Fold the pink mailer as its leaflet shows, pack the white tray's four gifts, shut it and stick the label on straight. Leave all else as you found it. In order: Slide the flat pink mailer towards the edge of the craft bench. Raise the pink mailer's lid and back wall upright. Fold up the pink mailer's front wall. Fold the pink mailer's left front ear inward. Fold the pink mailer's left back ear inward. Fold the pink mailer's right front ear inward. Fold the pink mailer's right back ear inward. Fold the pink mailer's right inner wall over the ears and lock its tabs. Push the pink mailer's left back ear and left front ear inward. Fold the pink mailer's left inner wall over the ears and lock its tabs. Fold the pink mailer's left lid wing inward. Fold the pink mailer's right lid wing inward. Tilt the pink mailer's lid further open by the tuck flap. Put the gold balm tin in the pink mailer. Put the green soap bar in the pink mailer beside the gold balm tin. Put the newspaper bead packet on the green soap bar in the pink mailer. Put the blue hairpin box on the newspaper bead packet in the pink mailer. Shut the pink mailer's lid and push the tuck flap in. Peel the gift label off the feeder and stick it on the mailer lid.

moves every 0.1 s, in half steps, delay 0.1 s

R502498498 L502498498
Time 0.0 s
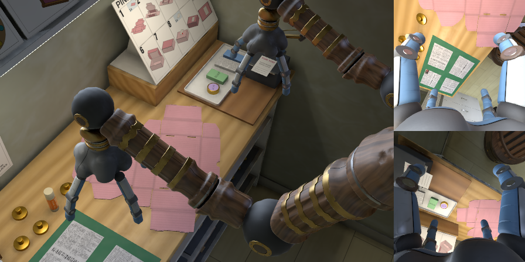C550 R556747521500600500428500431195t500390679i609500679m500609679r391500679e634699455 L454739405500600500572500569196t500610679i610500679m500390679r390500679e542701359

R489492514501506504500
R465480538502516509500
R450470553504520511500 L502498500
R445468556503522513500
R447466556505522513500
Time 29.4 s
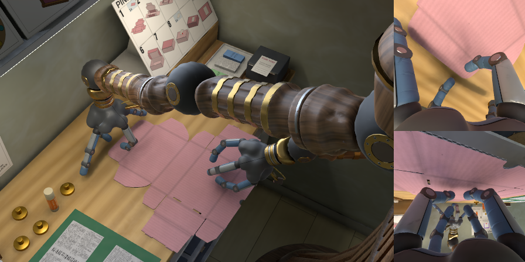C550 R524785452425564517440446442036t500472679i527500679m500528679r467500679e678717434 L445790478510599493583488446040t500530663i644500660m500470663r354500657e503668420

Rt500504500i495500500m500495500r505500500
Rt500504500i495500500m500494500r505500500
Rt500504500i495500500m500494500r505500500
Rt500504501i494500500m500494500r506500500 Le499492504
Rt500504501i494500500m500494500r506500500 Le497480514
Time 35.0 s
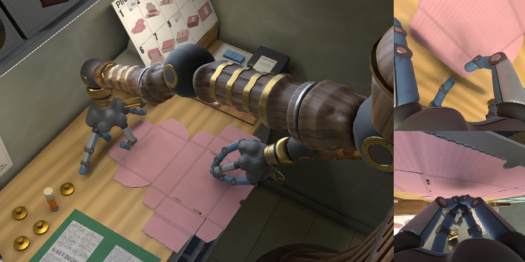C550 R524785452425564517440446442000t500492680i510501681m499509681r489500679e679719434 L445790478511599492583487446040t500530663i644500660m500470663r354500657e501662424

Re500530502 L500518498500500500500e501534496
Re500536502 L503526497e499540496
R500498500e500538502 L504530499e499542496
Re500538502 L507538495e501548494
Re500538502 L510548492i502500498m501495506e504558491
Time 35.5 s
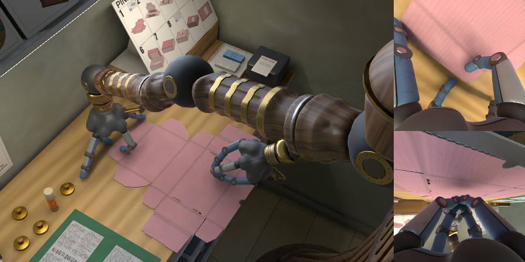C550 R524784452425564517440446442000t500492680i510501681m499509681r489500679e680726434 L444795479510599493583488446036t500529662i644500660m499474658r354500657e501668425

Re500536502 L513558486i502500498m503491508e506564489
R496502501e500532502 L516568481t500502505m504487510e507566487
Re500524500 L519574476t500503507i503499497m505483512e508564483
R495504503 L523576468t500503509m506479514r502499502e510562482
L526576463t500505510i503499497m506476515e510560482
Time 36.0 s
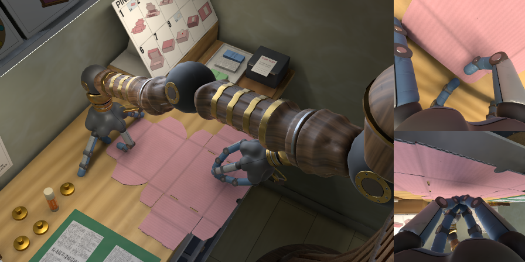C550 R525784451425564517440445441000t500492680i510501681m499509681r489500679e680735435 L442797482507600496583492445025t500527656i644501659m496483654r352501655e500673426

L495508503500500500500t500506512i504499496m507472516r503499503e500502500
Re500498500 Lt500507513m508469517r503499503e500498500
Re500502500 Lm505478509r501500501e501512496
Re500510500 Lt500502504i503500497e501518496
Re500510498 Lt500502503m502483508e501520496
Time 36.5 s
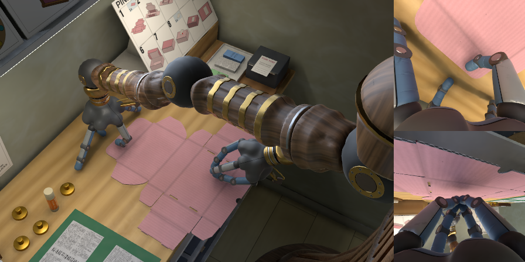C550 R524785452425565517440446442000t500492680i510501681m499509681r489500679e680734435 L439794486506600497583493445045t500532665i645500659m502467664r354500658e500671427

Lt500502502
L512528480m501486507r500500499
Lt500502501m500487507
Lm499488507r498500498
Lm499489507r497500497
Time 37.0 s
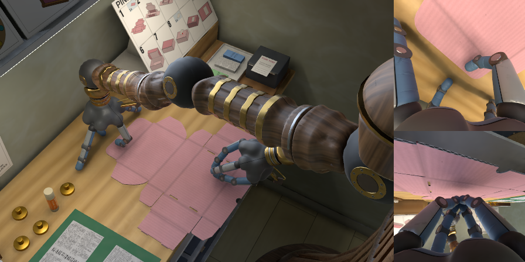C550 R524785452425564517440445442000t500492680i510501681m499509681r489500679e680734435 L439794486506600497583494445046t500531664i644500659m503465664r357500661e500671427

Lm498489507r497500497
L513524478t500501501m498490507r495500496
Re498492502 L513516478m497490507r495500496e502528482
R500502500e498482500 L515506477m497491508e502520482
Re496476499 L512494482m495493507e503508484
Re496472499 L510482484t500499499m494496506e502494488
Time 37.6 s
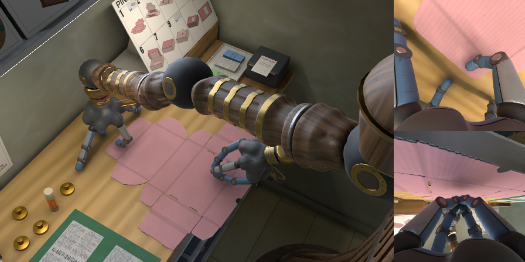C550 R524785452425564517440445442000t500492680i510501681m499509681r489500679e680732435 L440794485506600497583493445050t500532665i644500659m504463665r355500658e500670426

R501500496e494468501 L509472486t500498498m493498503e500486490
Re492466500 L508460491m497503499e500478492
Re492466500 L507456495m501508494e499476494
R502498498e492468500 L505458495m502509494e499476494
Re491472502 L505464495m502506495e499480494
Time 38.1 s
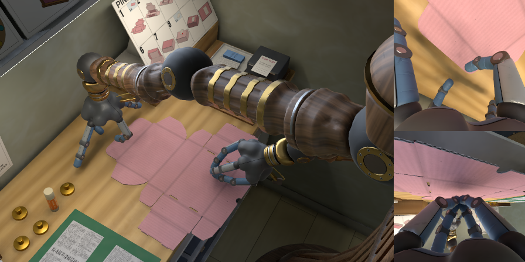C550 R524785452425564517440446442000t500492680i510501681m499509681r489500679e679722434 L440786484508600496583491445048t500530663i644500659m498463668r354500657e500662425

Re491478502 L505470495500500500500e499484494
Re494484501 L505476495e501490494
R502498498 L503482497e501498496
Le501504494
L505496495
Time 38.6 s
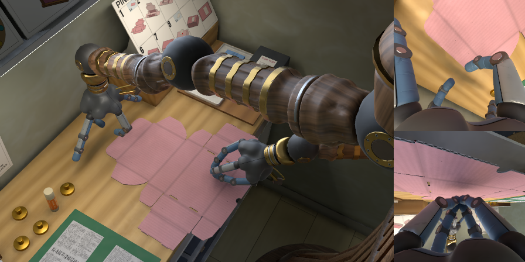C550 R524785452425564517440445442000t500492680i510501681m499509681r489500679e678716434 L440779484508600496583491445042t500530663i644500659m500469663r354500657e500656425

hold
hold
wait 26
L503494497
L502492498
L502488500
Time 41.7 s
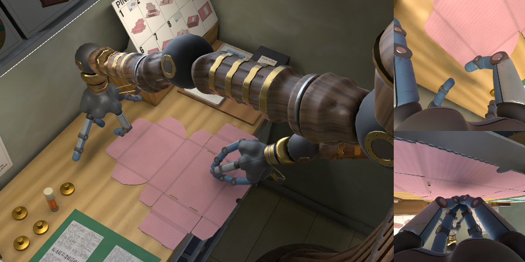C550 R524785452425564517440446442000t500492680i510501681m499509681r489500679e678716434 L440779484508600496583491445042t500530663i644500659m500469663r354500657e500655425

L502486500500500498500e501546474
L502482500e503560466
L505482495500502498500e504550470
L503476495e503540476
L506476493498500500500e503538476
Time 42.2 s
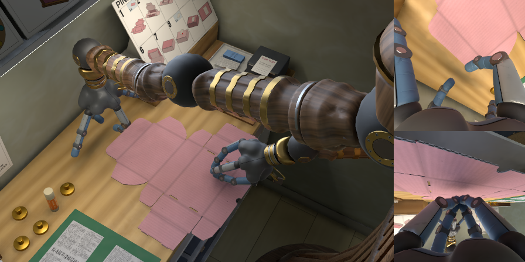C550 R524785452425564517440445442000t500492680i510501681m499509681r489500679e678715434 L440776485509599495582490444042t500530663i644500659m500469663r354500657e501665420

L510472492e503532478
L510470490e504528480
L509470488498500498500e504524482
L512472484e504524482
L512472484
